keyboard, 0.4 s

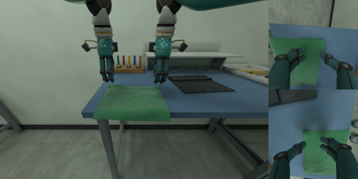R 98 135 359, 0 99 11, 1 11 -99, 37, tips 0 -28 145, 12 26 146, -12 26 146. L -103 136 374, 0 99 11, 0 -11 99, 37, tips 0 28 145, 12 -27 146, -12 -27 146. Base. Head 0 29. Camera 1062, 0 48 88, 100 0 0

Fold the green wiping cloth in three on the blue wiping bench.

R> d1 r3 s34 i7 j1 z22 thumb 0 -6 0 index 0 6 0 middle 0 7 0 L> a2 r5 s41 i8 l1 z22 thumb 0 7 0 index 0 -6 0 middle 0 -7 0
